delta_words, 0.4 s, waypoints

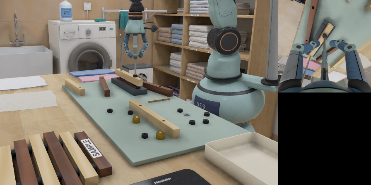R -14 180 1212, 0 100 0, -87 0 -49, 31, tips 0 -23 147, 21 12 147, -20 11 146. Base. Camera 363, 0 28 96, 100 -1 0

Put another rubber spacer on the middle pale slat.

R left 1 up 90 near 6 open 1t500500500i500500500m500501500
